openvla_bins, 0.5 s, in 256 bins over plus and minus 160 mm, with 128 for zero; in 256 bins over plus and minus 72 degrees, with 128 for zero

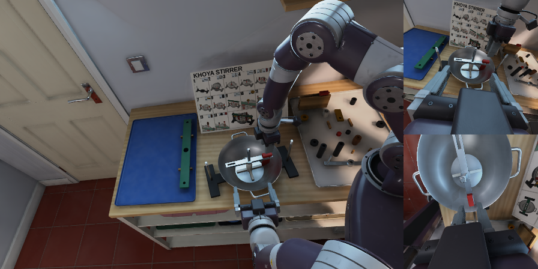R 242 42 871, 17 58 80, -18 -78 60, 29. L 158 173 727, 2 -51 86, 98 -14 -11, 94. Base. Camera 937, -18 -57 -80

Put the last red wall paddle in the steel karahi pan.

143 97 135 129 130 129 79 128 128 128 128 128 128 255 128 128 128
